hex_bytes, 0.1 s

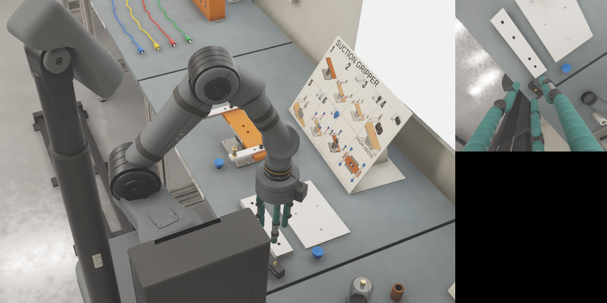R 119 1149 976, 1 100 1, 87 -1 50, 52. Base. Camera 1273, 0 67 74, 100 0 0

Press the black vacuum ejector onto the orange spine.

7777B88AE7FF7FC7EC98D800800800
